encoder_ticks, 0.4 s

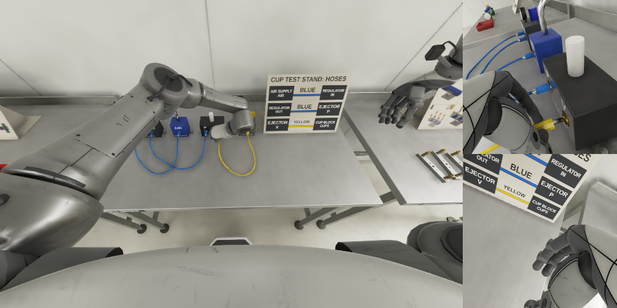R joints 54 100 -54 90 -79 82 -160, 479 -520 1165, -50 13 -86, 83 -21 -52, 43, tips 14 21 134, 25 80 135, 7 80 135, -11 81 131. L joints 88 10 -114 56 -102 82 -10, 672 51 881, 36 2 -93, 5 -100 0, 1, tips 18 -39 122, 19 -63 122, 7 -48 68, -11 -47 60. Torso joints 822. Base. Camera 128 -5 1509, 57 -1 -82, -2 -100 0
2664,3189,1430,3078,1151,2985,229,43,14,21,134,25,80,135,7,80,135,-11,81,131,3047,2157,745,2683,889,2984,1938,1,18,-39,122,19,-63,122,7,-48,68,-11,-47,60,822,0,0,2048

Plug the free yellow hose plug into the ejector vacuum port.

2664,3189,1430,3078,1151,2985,229,43,13,21,134,25,79,135,7,80,135,-11,80,131,3038,2146,753,2639,904,2997,1923,0,19,-53,117,22,-49,115,7,-49,67,-11,-47,59,822,0,0,2048
